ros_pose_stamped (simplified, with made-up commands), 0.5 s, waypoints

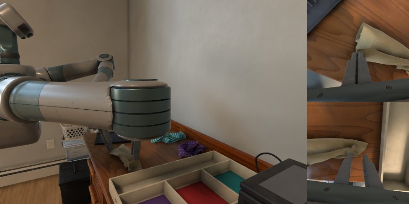R 449 -274 84, -2 11 -99, -24 -97 -10, 26. L 412 -67 37, 28 -11 -95, 53 -81 25, 2. Base. Camera 158 -876 423, 52 84 -18, 85 -52 2
right_pose: {position: {x: 0.4492, y: -0.2743, z: 0.0839}, orientation: {x: -0.991, y: 0.119, z: 0.015, w: 0.053}}
right_gripper: {position: 0.0258}
left_pose: {position: {x: 0.4118, y: -0.0666, z: 0.0367}, orientation: {x: 0.943, y: 0.296, z: 0.121, w: 0.095}}
left_gripper: {position: 0.0018}
base: {forward: 0.0000, left: 0.0000, turn_left: 0.000}

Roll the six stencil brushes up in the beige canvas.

right_pose: {position: {x: 0.4500, y: -0.2777, z: 0.0857}, orientation: {x: -0.995, y: 0.089, z: 0.016, w: 0.049}}
left_pose: {position: {x: 0.4118, y: -0.0665, z: 0.0389}, orientation: {x: 0.943, y: 0.296, z: 0.121, w: 0.095}}
left_gripper: {position: 0.0009}
